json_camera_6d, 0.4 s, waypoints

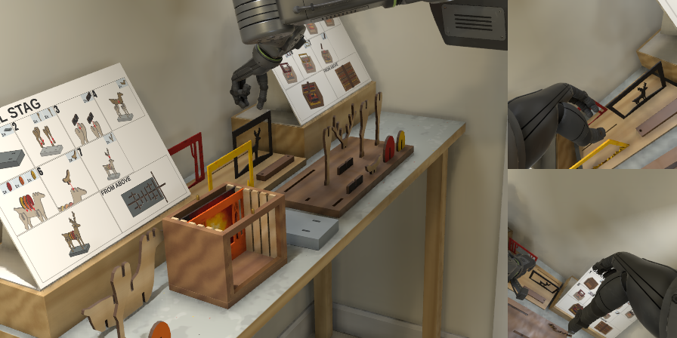R 121 -466 1774, 5 92 38, -82 -17 54, 81, tips 13 -10 103, 18 89 104, 3 89 105, -11 90 102, -24 88 86. L -4 -145 1816, 5 93 38, 85 16 -50, 26, tips 12 -20 104, 20 -59 105, 5 -59 105, -9 -34 56, -18 -33 50. Base. Camera 763, -5 -92 -38
{"right": {"position": [0.121, -0.466, 1.774], "rotation": [-0.567, 0.340, -0.750, -0.822, -0.173, 0.542], "gripper": 0.081, "thumb": [0.013, -0.010, 0.103], "index": [0.018, 0.089, 0.104], "middle": [0.003, 0.089, 0.105], "ring": [-0.011, 0.090, 0.102], "little": [-0.024, 0.088, 0.086]}, "left": {"position": [-0.004, -0.145, 1.816], "rotation": [0.525, -0.346, 0.777, 0.849, 0.156, -0.504], "gripper": 0.026, "thumb": [0.012, -0.020, 0.104], "index": [0.020, -0.059, 0.105], "middle": [0.005, -0.059, 0.105], "ring": [-0.009, -0.034, 0.056], "little": [-0.018, -0.033, 0.050]}, "base": [0.000, 0.000, 0.000]}

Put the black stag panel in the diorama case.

{"right": {"position": [0.122, -0.467, 1.775], "rotation": [-0.567, 0.339, -0.751, -0.822, -0.173, 0.542], "gripper": 0.081, "thumb": [0.013, -0.010, 0.103], "index": [0.018, 0.089, 0.104], "middle": [0.003, 0.089, 0.105], "ring": [-0.011, 0.090, 0.102], "little": [-0.024, 0.088, 0.086]}, "left": {"position": [-0.002, -0.155, 1.919], "rotation": [0.526, -0.350, 0.775, 0.849, 0.163, -0.502], "gripper": 0.026, "thumb": [0.013, -0.020, 0.104], "index": [0.020, -0.059, 0.105], "middle": [0.005, -0.058, 0.105], "ring": [-0.009, -0.034, 0.055], "little": [-0.018, -0.033, 0.050]}, "base": [0.000, 0.000, 0.000]}
